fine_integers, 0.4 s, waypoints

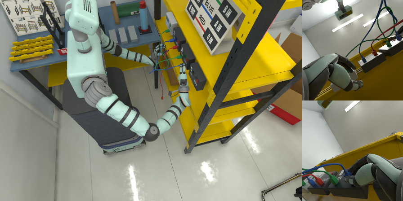R 521 -101 1066, 27 96 6, -3 -6 100, 8, tips 14 29 105, 17 49 105, 3 49 105. L 509 177 949, 82 -33 46, 48 -2 -88, 34, tips 13 -16 104, 18 -62 105, 4 -62 105. Base. Camera 229 -717 1829, 8 50 -86, 97 -23 -5
52059,-10118,106584,2645,20022,21280,752,1381,2910,10469,1728,4903,10473,327,4940,10529,50892,17726,94897,-6115,10772,-15908,3371,1296,-1593,10445,1767,-6213,10512,378,-6234,10537,0,0,0

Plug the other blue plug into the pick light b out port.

52688,-10216,106448,2725,20000,21274,0,1600,6300,8591,1650,2622,9290,415,3474,9750,50999,17716,94827,-6127,10788,-15902,3376,1234,-1589,10414,1766,-6222,10545,419,-6212,10549,-1,0,2
